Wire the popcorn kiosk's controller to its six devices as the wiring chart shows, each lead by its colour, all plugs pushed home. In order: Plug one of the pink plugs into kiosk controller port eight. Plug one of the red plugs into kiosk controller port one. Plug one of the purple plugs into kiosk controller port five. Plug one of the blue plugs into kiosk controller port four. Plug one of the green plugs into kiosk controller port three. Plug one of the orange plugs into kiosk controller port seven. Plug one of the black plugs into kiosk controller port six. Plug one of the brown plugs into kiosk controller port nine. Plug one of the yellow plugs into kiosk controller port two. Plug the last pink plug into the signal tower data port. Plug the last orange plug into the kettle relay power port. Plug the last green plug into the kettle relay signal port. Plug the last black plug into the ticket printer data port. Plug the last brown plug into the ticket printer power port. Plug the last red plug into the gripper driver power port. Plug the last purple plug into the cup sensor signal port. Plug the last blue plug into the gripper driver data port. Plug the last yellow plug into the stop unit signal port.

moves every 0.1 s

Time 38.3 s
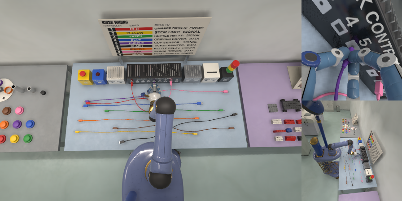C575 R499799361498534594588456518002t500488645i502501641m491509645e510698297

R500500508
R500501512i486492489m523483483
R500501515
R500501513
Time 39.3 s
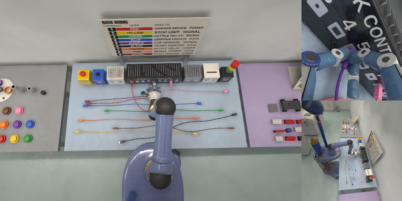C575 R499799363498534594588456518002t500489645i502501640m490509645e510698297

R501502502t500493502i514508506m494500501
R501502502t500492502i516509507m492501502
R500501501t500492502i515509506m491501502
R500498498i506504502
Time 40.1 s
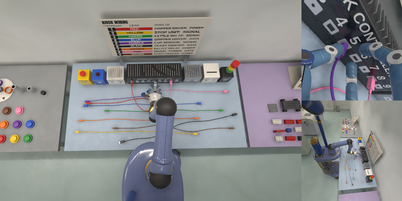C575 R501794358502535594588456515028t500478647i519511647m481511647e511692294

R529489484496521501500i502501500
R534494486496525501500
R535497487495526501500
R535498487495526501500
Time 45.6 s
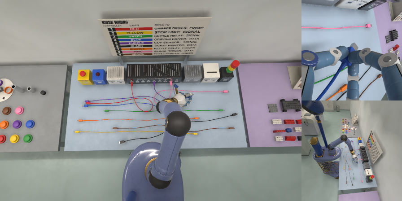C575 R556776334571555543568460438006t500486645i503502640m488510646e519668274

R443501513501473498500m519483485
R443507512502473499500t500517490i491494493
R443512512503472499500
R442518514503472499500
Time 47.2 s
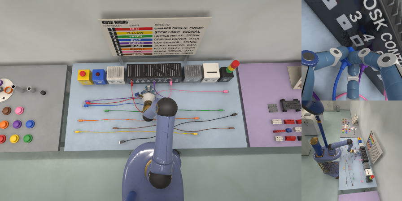C575 R489799357497545589589460523005t500486645i502501640m488510646e511693294

hold
R501500504502500499500t500512494
R501500507503501499500
R500501508502501499500
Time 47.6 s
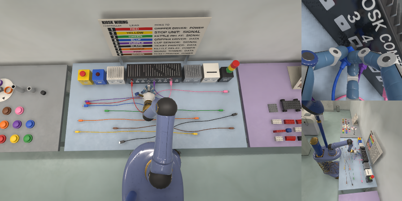C575 R489799359498543590588459522006t500485645i502500640m488509646e511694295

R500500507
R500500507i496498498m516489490
R500500507
Rt500514493i494497496m518487488
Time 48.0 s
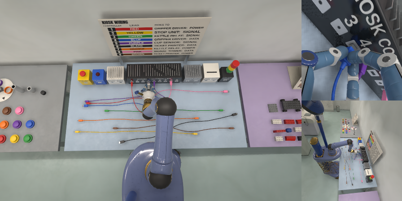C575 R489799362498543590588458522006t500485645i502501640m488510646e511695295

Rt500516492i491496494m520485486
Rt500518491i489494492m522484484
hold
Rt500519490i488493491m524483482
R501500505i487493490m524482481
R501501508
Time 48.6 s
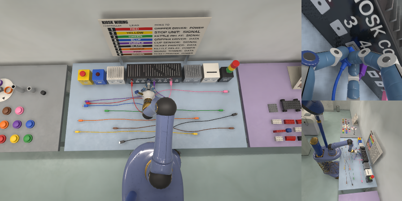C575 R489799362498543590588458522005t500486645i502501639m488511646e511695295

R501501511i488493491m524482482
R501501513
R501501512
hold
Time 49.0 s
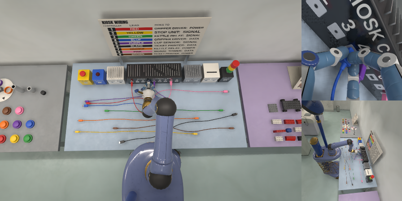C575 R489799364498543590588458522005t500486645i501501639m488510646e510695295

R501502509
hold
R501502508
R501502505t500513493i494496497m518486488
R501502502t500503499i506503504m506494497
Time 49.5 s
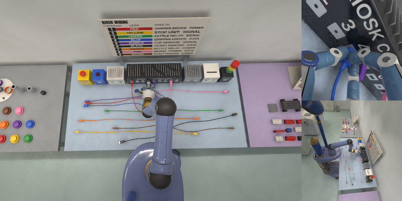C575 R489799364498543590588458522005t500486645i502501639m488510646e510695295

R501502501t500495501i515508507m496499500
R501502501t500494502i517510508m494499501
R501501500t500494502i513508505m494499501
R501498498t500496501i505503502m493499501
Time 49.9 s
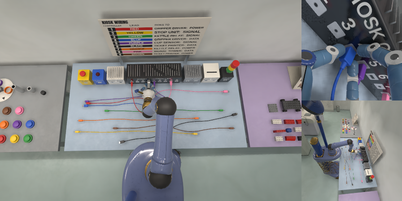C575 R489799364499543590588458521021t500480647i516509646m485510646e510695296

R500490491t500499500
R499483484500498500500t500499500i503502501m493502501
R490482479499491499500t500497500i504502500m494503501
R479486476499483499500m498503500
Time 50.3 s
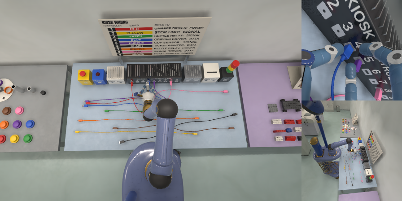C575 R487794357494544590587458527029t500478647i518511647m479510647e511688292

R472491476498477498500
R470494477498474498500m502501500
R468496477498473498500m501500500
R468498478497473498500
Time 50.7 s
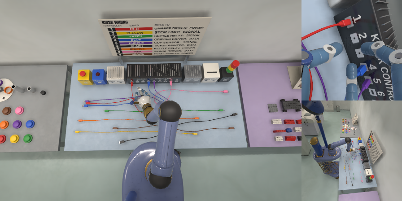C575 R472791345461547579567456559032t500476647i521512647m479512647e514683288

R468499478497472498500
R468500477497472498500
R467501477498472498500
R466502478498472497500
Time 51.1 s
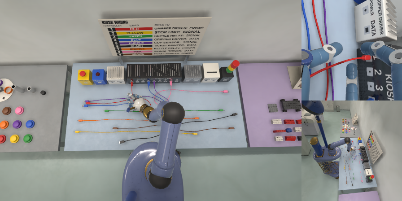C575 R456791335435551556537456582032t500476647i521512647m479512647e517681286

R466504479498472497500
R466505479498473497500
R466507478498473497500
R466508478498473497500e493509508
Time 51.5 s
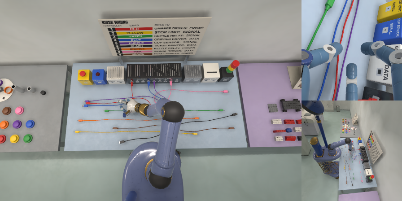C575 R441794324421556527501458591032t500476647i521512647m479512647e517683288

R466509478498473497500e486511510
R466511479498474497500
R469519484499480498500
R475524490499487499500
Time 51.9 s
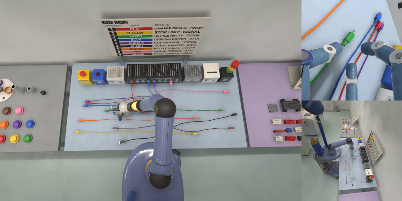C575 R427800315419559499470460586032t500476647i521512647m479512647e509689293

R486517495500494499500
R496506498500498499500
hold
hold
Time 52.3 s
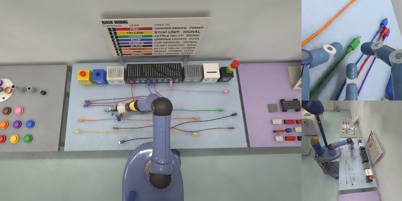C575 R425803314420559496466460585032t500476647i521512647m479512647e506693295

R485506503500501500500t500501500i499500500m501499500
R472512505500502500500t500505498i495497498m505497498
R474515504t500502500i498499500m502499500
R485514502t500501500
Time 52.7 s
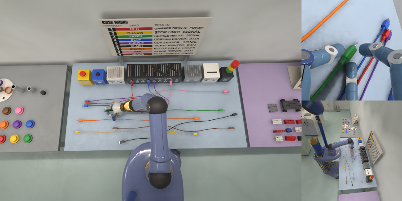C575 R417808315420560497467461586026t500479646i518510646m482510646e501698297

R493508500
Rt500499502i498499501m500498501
Rt500504502i493496500m504495501
Rt500499502i497498499m500497500
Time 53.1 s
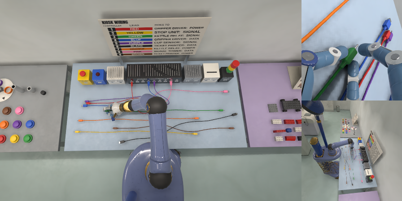C575 R415809315420559497468460586019t500485645i517510647m486511646e500700298

Rt500504499i489494495m508493496
Rt500508496i485491491m513489492
R500499501t500510495i484491490m516488490
R500494501i489494494
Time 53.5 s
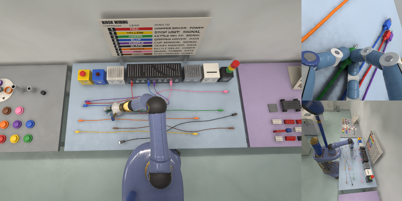C575 R415809315420559497468461586006t500488644i505503641m489509645e500700298

R500489500t500508496i495498498m511490493
R500486500t500506498i500500501m509492495
R500490500m509491495
Rt500506497m509491494
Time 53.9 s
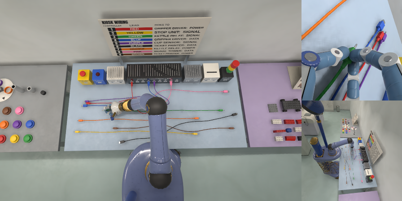C575 R415805316420560497468460586005t500487645i505502642m490509646e500696296

Rt500507496
hold
R501497500500501501500t500509496i497499499m510489493
R504481499501505501500t500511494i495497497m513488491
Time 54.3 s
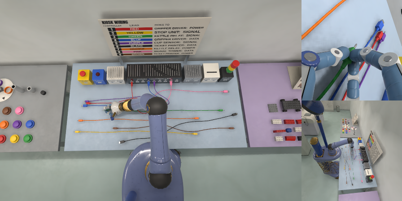C575 R415804316419559498468460586005t500487645i505502642m490509645e501696296

R509463499501509501500i494497496m513487490
R514455500501512501500
R519456504501516502500t500512493i494496496m514486489
R526466509501521502500t500514492i492495494m516485487
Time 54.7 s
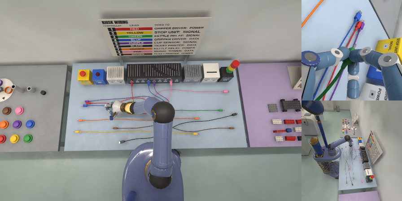C575 R422785318420557517489458590004t500488645i504502642m490509645e506680287

R532478514501525503500t500516491i490494493m519484485
R536487518501527503500t500516490i489494492m519483484
R538493520501527503500
R539499521502527503500i490494493
